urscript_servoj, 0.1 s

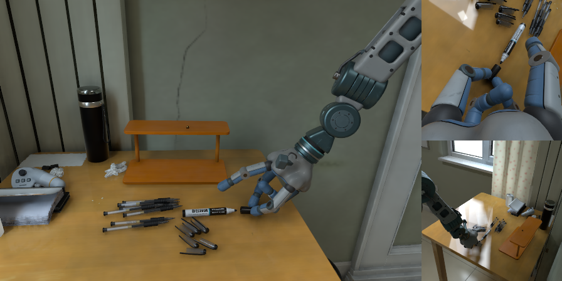R joints 13 -33 24 137 -12 -14 69, 580 172 22, 44 38 -81, 66 -75 0, 8, tips 0 -13 157, 93 0 158, 0 14 158, 24 0 99. Torso joints 505. Camera 316 686 422, 57 -72 -39, -78 -63 3
servoj([0.2243, -0.5808, 0.4159, 2.3891, -0.2163, -0.2466, 1.2125])
rq_move(242)
set_thumb([0.000, -0.013, 0.157])
set_index([0.093, 0.000, 0.158])
set_middle([0.000, 0.014, 0.158])
set_ring([0.024, 0.000, 0.099])
set_torso([0.505])

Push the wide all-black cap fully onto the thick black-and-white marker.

servoj([0.2669, -0.5866, 0.4472, 2.3325, -0.2779, -0.1954, 1.1112])
rq_move(255)
set_thumb([0.000, -0.008, 0.154])
set_middle([0.000, 0.007, 0.154])
